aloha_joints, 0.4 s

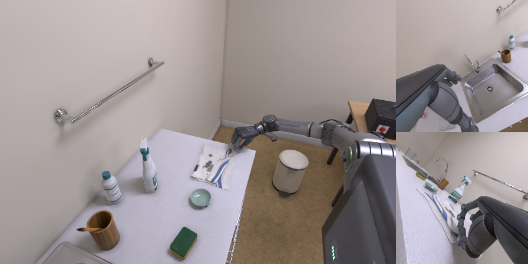R joints -8 66 69 149 -61 -103, 490 -645 36, 47 36 -81, 57 58 58, 0, tips 21 47 128, 29 58 129, 7 53 75, -12 51 66, -26 50 60. L joints 22 136 124 119 -54 37, 443 405 512, 0 0 -100, -100 0 0, 114, tips 18 13 147, 25 -124 148, 5 -124 149, -15 -125 145, -33 -123 122. Torso joints 818. Camera 334 266 822, 30 -75 -59, -93 -37 -1
[0.387, 2.368, 2.160, 2.078, -0.944, 0.644, 1.00, 0.018, 0.013, 0.147, 0.025, -0.124, 0.148, 0.005, -0.124, 0.149, -0.015, -0.125, 0.145, -0.033, -0.123, 0.122, -0.146, 1.144, 1.213, 2.597, -1.057, -1.799, 0.00, 0.021, 0.047, 0.128, 0.029, 0.058, 0.129, 0.007, 0.053, 0.075, -0.012, 0.051, 0.066, -0.026, 0.050, 0.060, 0.818]

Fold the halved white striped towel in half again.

[0.387, 2.368, 2.160, 2.078, -0.944, 0.644, 1.00, 0.018, 0.013, 0.147, 0.025, -0.124, 0.148, 0.005, -0.124, 0.149, -0.015, -0.125, 0.145, -0.033, -0.123, 0.122, -0.136, 1.118, 1.177, 2.581, -1.083, -1.820, 0.00, 0.022, 0.056, 0.124, 0.024, 0.051, 0.124, 0.007, 0.053, 0.075, -0.012, 0.051, 0.066, -0.025, 0.050, 0.060, 0.818]
